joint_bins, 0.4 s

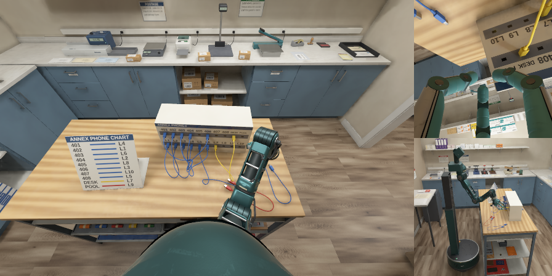R joints 28 27 104 -16 -106 -64, 575 -239 214, 74 -2 -67, 52 64 56, 23, tips 0 -18 152, 22 13 152, -14 8 152. Torso joints 816. Base. Head 0 50. Camera 107 0 807, 64 0 -77, 0 -100 0

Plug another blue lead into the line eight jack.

146 142 86 128 159 128 40 128 128 128 128 128 128 128 128 128 128 128 128 128 128 128
